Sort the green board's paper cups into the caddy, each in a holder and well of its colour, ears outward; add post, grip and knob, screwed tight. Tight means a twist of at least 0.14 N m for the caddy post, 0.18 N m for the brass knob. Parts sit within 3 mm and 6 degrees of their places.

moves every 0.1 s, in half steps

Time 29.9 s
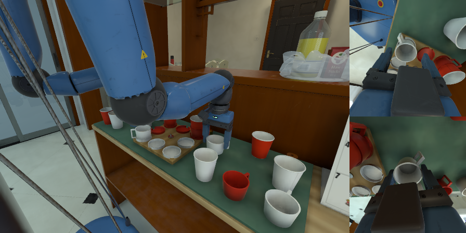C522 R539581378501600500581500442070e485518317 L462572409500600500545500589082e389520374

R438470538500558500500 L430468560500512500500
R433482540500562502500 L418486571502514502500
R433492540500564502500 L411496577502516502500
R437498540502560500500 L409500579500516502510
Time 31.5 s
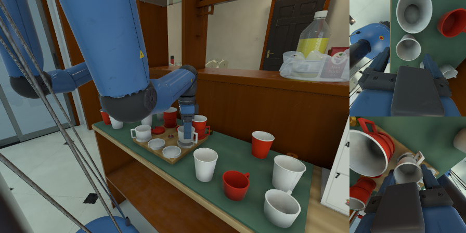C522 R512579394500600500507500400070e481518320 L420569446500600501566500575092e392520371

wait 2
R500502500 L500502502
R498506500 L500506504498500500500
R498510500 L500516504
R500514500 L500528502
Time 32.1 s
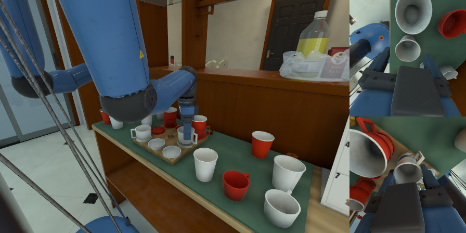C522 R512580394500600500507500400070e480518320 L420570446500600500566500575092e392520372

R500518500 L500540500
R500516500 L500546500
R500512500 L500536500
R500506500500500500514 L500522500500500500471
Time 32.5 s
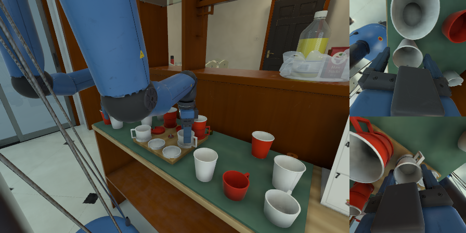C522 R512584394500600500507500400070e481518321 L420580447500600500566500575092e392520372

R500502500500500500512 L500510500
hold
hold
hold
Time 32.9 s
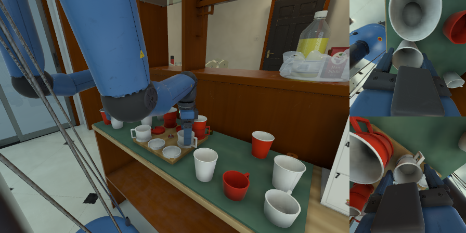C522 R512584394500600500507500400082e481518321 L420581447500600500566500575070e392520372

L500500498
R500498500
R500488500 L506492494500502500500
R500474498 L513482489500506500500
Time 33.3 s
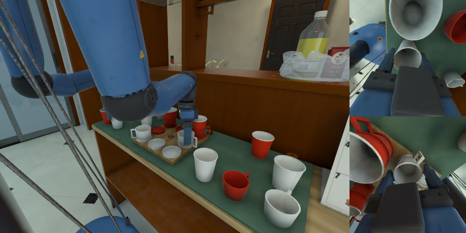C522 R512583394500600500507500400082e481518321 L421580446500600500567500574065e392520372

R500458496 L523466479500512500500
R504448492 L534452468500518500500
R513454477500504500500 L549438457500524500500
R523468457500508500500 L559430448500530500500
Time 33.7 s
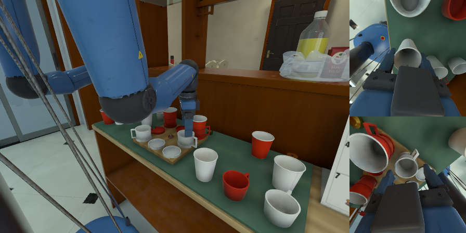C522 R513573392500600500506500400082e480519319 L428570440500600500576500565064e390520370

R534484436498512500500 L568438440500534500500
R543494416498514500500 L572452436498536500500
R550500403500516500500 L572470434498538500500
R554500397500518500500 L574484434498538498500
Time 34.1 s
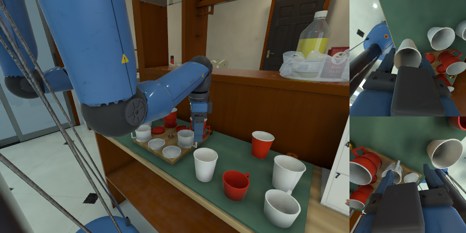C522 R522571375500600500495500400082e477520309 L443560426499600500591501542064e388520371

R557500393498518500500 L572492436498536498500
R557500393498518500508 L570498438498536500500
R554500397498518500500 L563500446498532500500
R552500401498518498500 L553500455498526498500
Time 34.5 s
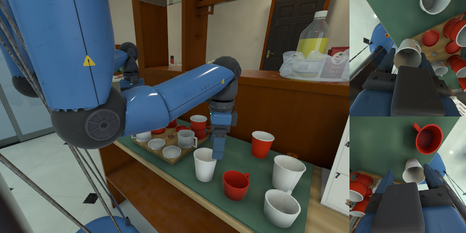C522 R534571351499600500481500402082e472520303 L458559413499600500599501517064e391520375

R545500415498514498500 L538500466500520498500
R536502432498512498500 L525502478500514500500
R525506455498508500500 L515506489
R513514477498504500500 L506508496498502498500
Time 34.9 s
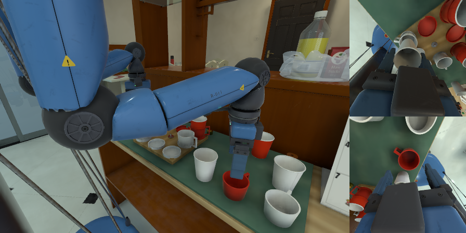C522 R542571336499600500473500404090e470520302 L464559407499600500600501506064e393520376

R507522490 L502510498
R502528496 L500510500
R500524500 L500508500
R500518500 L500506500
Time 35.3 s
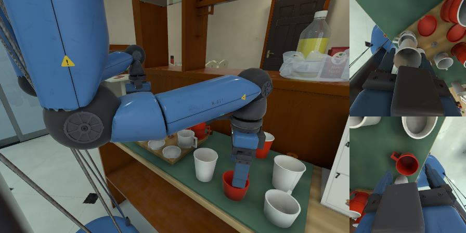C522 R543577335500600499472499404090e470520302 L464561407500600500600500506064e393520376

R500510500
hold
hold
R500504500 L498510502
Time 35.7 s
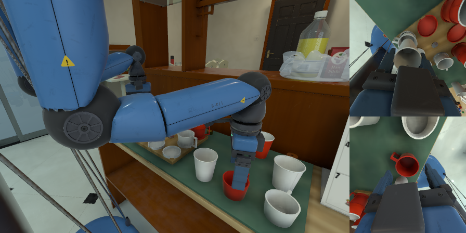C522 R543578335500600499472499404090e470520302 L465562407500600500600500506064e393520376

R502512500502500500500 L496522502
R502522502 L498536502
R502528502 L500546502
R502532500 L500544500
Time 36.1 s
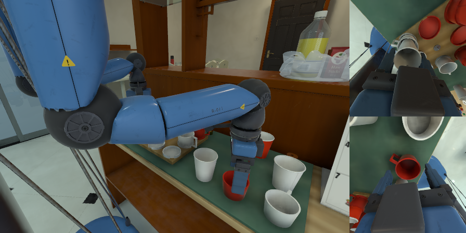C522 R543583335500600500472500404090e470520303 L464569408500600500600500506064e392520376

R502530500 L498536500
R500522500 L500524500
R500514500500500498476 L500514500500500500522
L500506500
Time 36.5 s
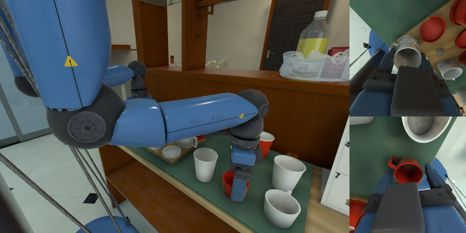C522 R543588335500600500472500404090e471520303 L464575408500600500600500506064e391520375

R500502500 L500502500
hold
hold
hold
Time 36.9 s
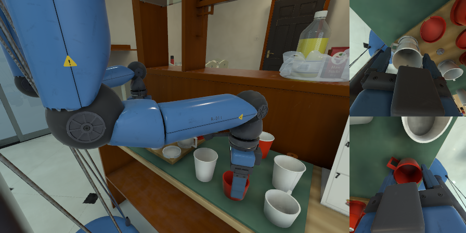C522 R543588335500600500472500404070e471520303 L464576408500600500600500506086e391520375

R500498500 L500498500
R498486500500500500495 L500488500
R498470500 L500476500
R498446504 L500462500
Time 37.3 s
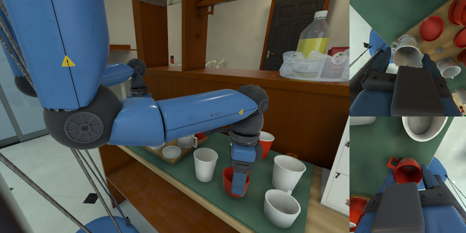C522 R543585335501600500472500404070e470520302 L464573408500600500600500506086e391520375

R495422510 L498456500
R490408529500496502500 L496466508500504500500
R481406551500494502500 L491478517500512500500
R471422578500492500500 L480490537500524500500
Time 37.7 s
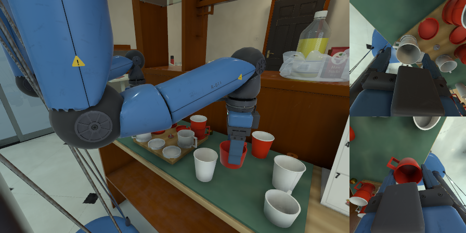C522 R540564344501600500475500403070e472520303 L463565410501600500600499499086e392520376

R464444600500488500500 L469498556500538502500
R459470614500486502500 L457500578500552502500
R457488618502488502500 L448498595502562500500
R455498619502488502500 L444500603502568500500
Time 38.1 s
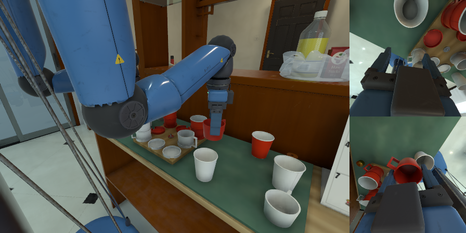C522 R532558365501600500483500401070e478520309 L454565425500600499594500465086e393520376

R455500619502486502500 L442500605502570500500
R455500619502486500500 L442498605502572502500
R455498621502486500500 L441500607502572502504
R457498622500486500500 L441500607502570502500
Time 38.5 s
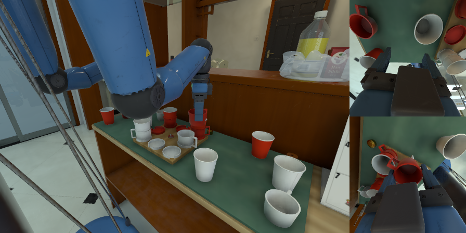C522 R523558391501600500493500400070e484518323 L442565448500600499562499422086e398520383

R457500620500486500500 L441498607502570502500
R457500616502488502500 L442498605502570500500
R459500608502488502500 L444500599502566500500
R467504588502490500500 L453500585502556502500
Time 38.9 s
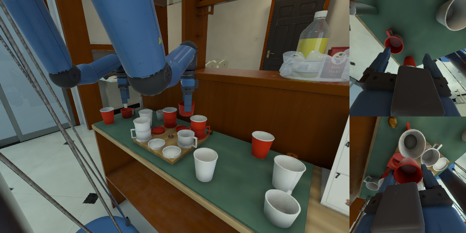C522 R513558418500600500504500400070e487511341 L427565473500600499510499400090e401517397

R476514565502492500500 L464502568502546502500
R486536537 L477514543502530500500
R495556518 L487528523502516500500
R498568506 L495540510
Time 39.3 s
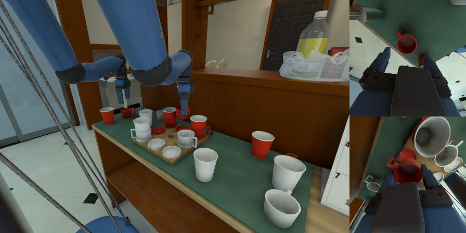C522 R510568425500600500506500400070e487507349 L423570482500600500490500401090e402515405

R500570500 L500546502500502500500
R500556498 L500540500
R500534500 L500528500
R500514500 L500514500
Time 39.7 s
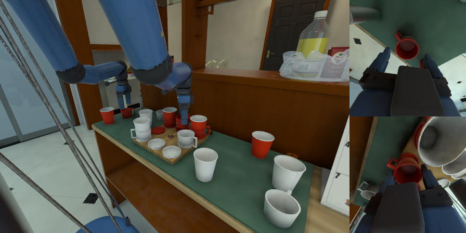C522 R510578425500600500506500400070e487507350 L423578482500600499489500401090e402515405

hold
hold
R500506500500502500500 L500510500502500502500
R500512500500504500500 L500524502
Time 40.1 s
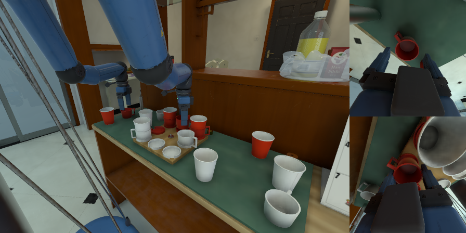C522 R510579425500600500505500400070e487507350 L423580482499600500489500401090e402515405

R500518502500504500500 L500534502
R500520502 L500538502
R500516500 L500532500
R500510500500500500514 L500520500500500500476
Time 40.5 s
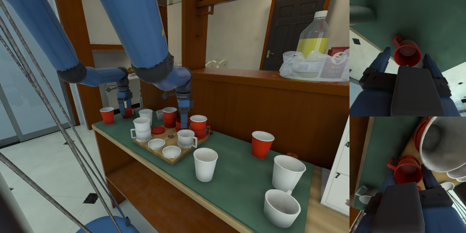C522 R510583426500600500504500400070e488506351 L423587482499600500489500401090e402515406

R500506498500500500512 L500510500
hold
hold
hold
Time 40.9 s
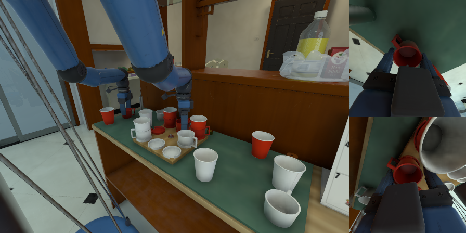C522 R510584425500600500504500400082e488506351 L423588482499600500489500401070e402514407

hold
R500496500 L500498498
R500486500 L502492496500498500495
R500470500 L504480494500496498500
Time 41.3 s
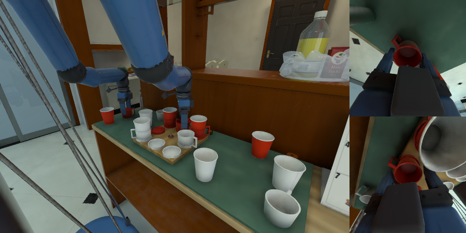C522 R510582426500600500504500400082e488506351 L423587482499600500490500400070e402515406

R500446500 L513462487500490498500
R500428500 L524446475500480500500
R500432498 L536434460500468500500
R502448496 L547426449500456500500
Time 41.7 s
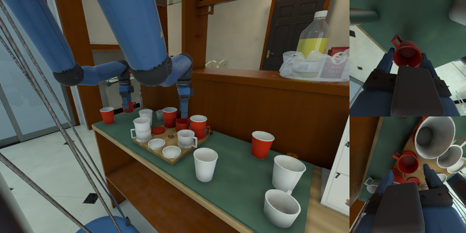C522 R511568425500600501504501400082e487507349 L430574475500600501509501400070e402516401

R517472489 L558434437500448500500
R533490480 L566448430498440500500
R556498463 L571468426498438498500
R579498451 L571482426498436498500
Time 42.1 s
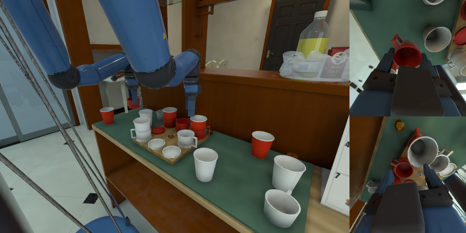C522 R520565419500600500504500400082e489508346 L444564460500600501552501414070e403518393

R596500440 L571494426498436500500
R604500434 L571500424498436500500
R608500432500498498500 L573502424500436498500
R606500432500498498510 L573500426500436498500
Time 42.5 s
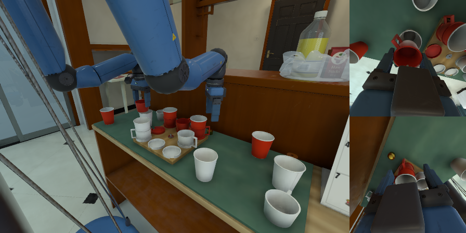C522 R543565405500600501505501400082e497510340 L459564444499600501586501449070e404519388

R606500430 L571502426500438498500
R608498430498500500500 L569502428498438498500
R608498432 L562502434498444498500
R606498436 L553502445500452498500
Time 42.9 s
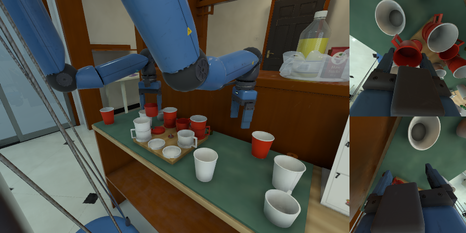C522 R567565390499600500505500400092e507508336 L473564429499600501599501490070e407519386

R594500442 L543508459500462498500
R577500451 L530516470498474500500
R552500465500498498500 L515532483498486500500
R531502480 L506544492500494498500
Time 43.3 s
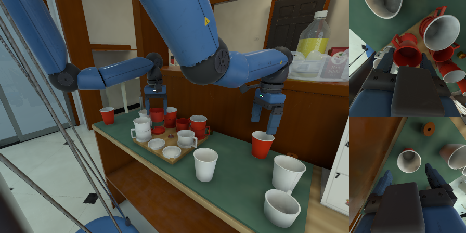C522 R581566381500600500506501400092e516504334 L479568424499600500600501507070e410518385

R515510491 L500548498
R504514498 L498544500500500500500
R500514500 L498534500
R500510502 L500522500
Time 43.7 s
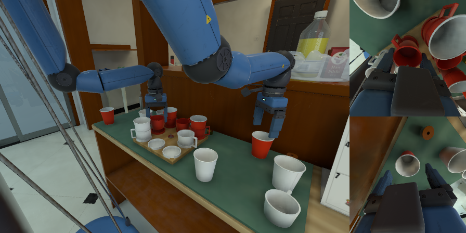C522 R583569380500600500506500400092e517503334 L479578423499600500600501508070e409518385

hold
R498500500
hold
hold
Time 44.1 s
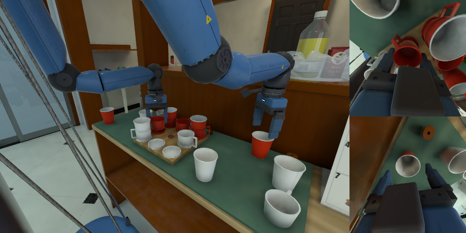C522 R583569380500600500506500400092e517503334 L479579423499600500600501507070e409518385

R500514500 L500506500
R502530500 L500512502500502500500
R502542500 L500516502
R500548500 L500518500
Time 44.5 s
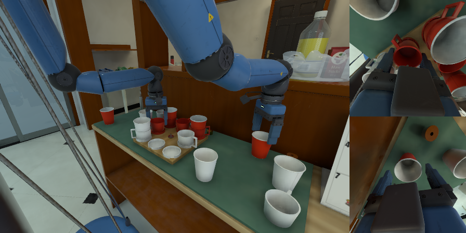C522 R583576380500600500506500400092e518502335 L479582424499600500600501507070e409518385

R500540498 L500514500
R500524500500500500472 L500510500500500500514
R500510500 L500504500500500500512
hold
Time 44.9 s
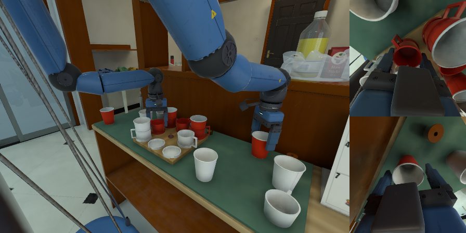C522 R583581380500600500506500400092e520501336 L479583424499600500600501507070e410518385

hold
hold
R500500500
R498498500 L498498500
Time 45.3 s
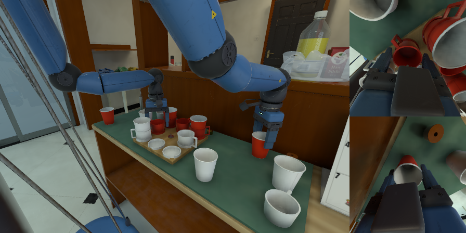C522 R583581380500600500506500400067e520501336 L479584424499600500600501507082e410518385

R492492504 L498488500
R483480511 L498474500
R467458522500500500497 L494452502
R448438531 L486434505
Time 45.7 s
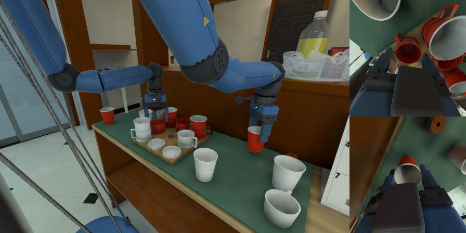C522 R578574383500600500506500400065e516504335 L478576424499600500600501506082e409518385

R429422542 L467434516
R417412551 L446448527
R410418557 L424470535
R406432558 L407486544
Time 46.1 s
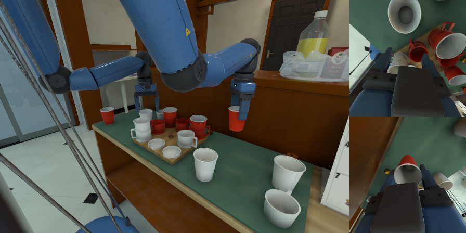C522 R560557394501600500506500400064e506508336 L465566430500600500600500507082e403519383

R406454558 L397496550
R406472558 L391500551500502500500
R404488558 L389502551
R404496556500502502500 L391500551502500502510
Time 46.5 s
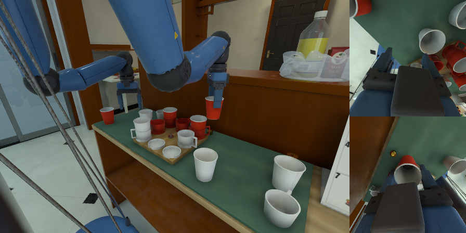C522 R541552406501600500506500400064e498509341 L444566440501600500600499506082e395520378

R406500556 L391500551
R408500559 L391502551500500502500
R415500555 L391502551
R421500549500500500503 L395500550
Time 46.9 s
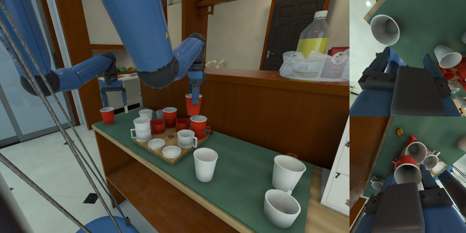C522 R519552420500600500505500400064e491508346 L417566453500600500600500506092e394520377

R504500498 L504500498500500500500
L549500477
hold
R502498496500500500497
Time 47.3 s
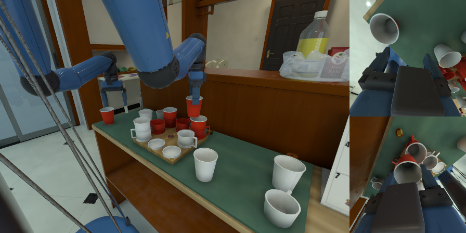C522 R522552418500600500505500400067e491508346 L421566451500600500600500506092e394520377

R498498500500500500500
R496500502500500500490
R500500502500500500490
hold
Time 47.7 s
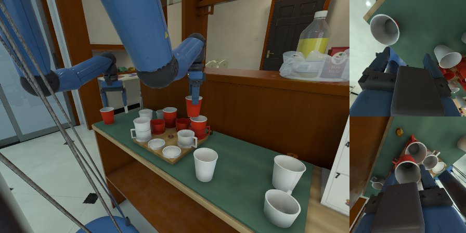C522 R522552418500600500505500400061e491508346 L420566451501600500600499506092e394520377

R502496498 L498498502
R500494498 L490498505
R498492500 L473500512
R498500500 L502500500
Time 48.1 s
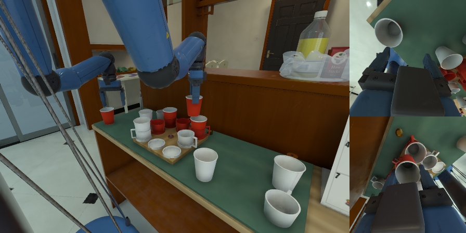C522 R522551418500600500505500400059e491508346 L418566453501600500600499506092e394520378

hold
R502502500500500500504
hold
hold
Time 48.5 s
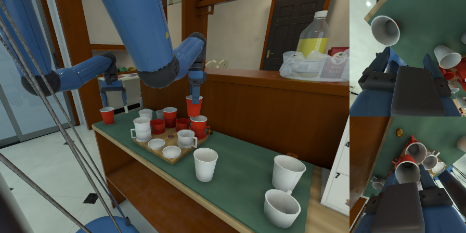C522 R522551418500600500505500400059e491508346 L420566452500600500600500506092e394520377

hold
L498500500
R498500500500500500497
hold
R500498498500500500490
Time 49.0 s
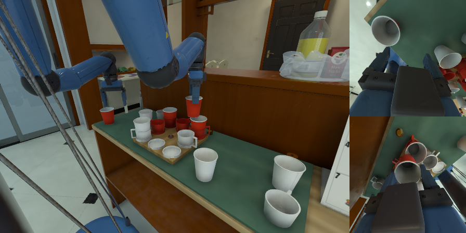C522 R522551418500600500505500400064e491508346 L420566452500600500600500506092e394520377

R500496498
R500492500
R500486500
R500484500
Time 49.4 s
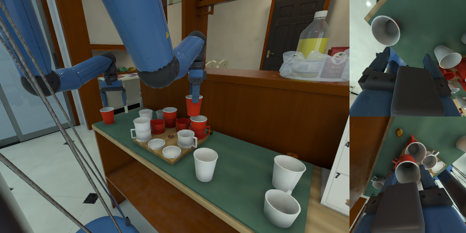C522 R522550418500600500505500400060e491508346 L420566452500600500600500506092e394520377

R500488500500500500504
hold
hold
hold
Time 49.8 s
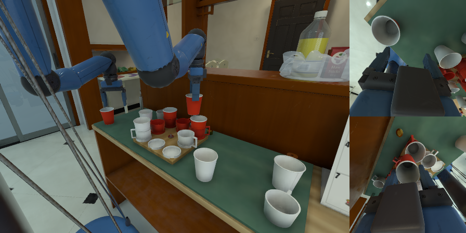C522 R522548418500600500505500400064e491508346 L420566452500600500600500506092e394520377

hold
hold
hold
R500500500500500500497
R500500500500500500509
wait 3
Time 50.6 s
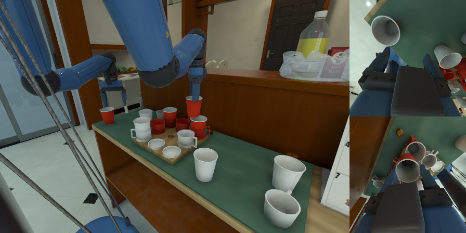C522 R522548418500600500505500400064e492508346 L420566452500600500600500506092e394520377

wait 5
R500500500500500500512
hold
hold
hold
hold
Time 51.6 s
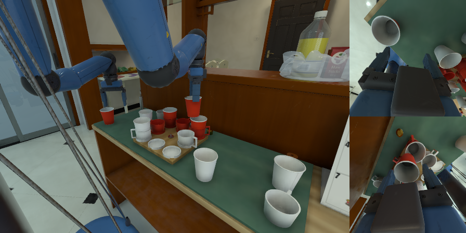C522 R522548418500600500505500400076e492508346 L420566452500600500600500506092e394520377

hold
R500502498
R500510498
R500518500
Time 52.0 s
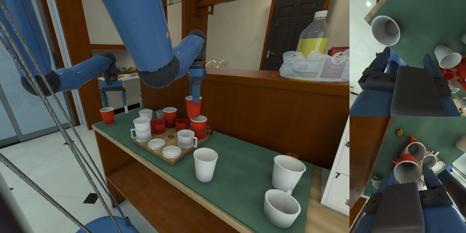C522 R522550418500600500505500400076e491508346 L420566452500600500600500506092e394520377

R500522500
R500522500
R500516500
R500508500
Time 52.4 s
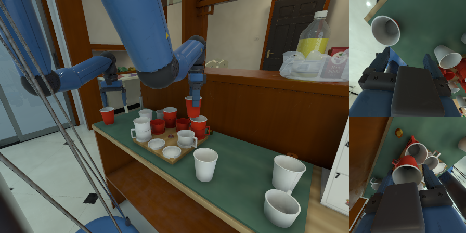C522 R522554418500600500505500400076e491508346 L420566452500600500600500506092e394520377

R498504500
hold
hold
R500500498500500500488
hold
